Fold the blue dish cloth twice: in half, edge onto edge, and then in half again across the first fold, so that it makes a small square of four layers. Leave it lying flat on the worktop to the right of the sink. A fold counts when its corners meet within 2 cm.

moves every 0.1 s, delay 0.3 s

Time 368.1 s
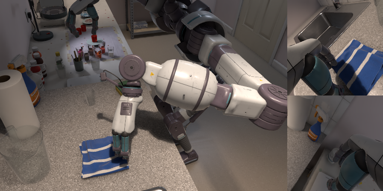C540 R442615501500600500404500472052t521522653i529594655m506594654e436575619 L488659382500600502511498599060t522482653i530401655m506402654e603626390

L497511501500506500500
L498513500500505500500
L500512500
L500509500
L500506500
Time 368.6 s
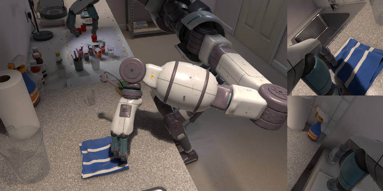C540 R442615501500600500404500472052t521522653i529594655m506594654e436575619 L487662383500600502516498599060t522482653i530401655m506402654e604626390

L500504500
hold
L500502500
hold
hold
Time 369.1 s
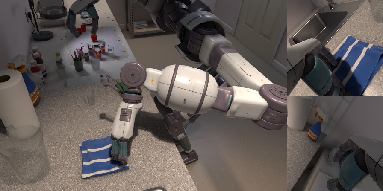C540 R442615501500600500404500472052t521522653i529594655m506594654e436575619 L487666383500600502517498599060t522482653i530402655m506402654e605626391

Lt513502501m500499500
hold
Lt512501500
hold
hold
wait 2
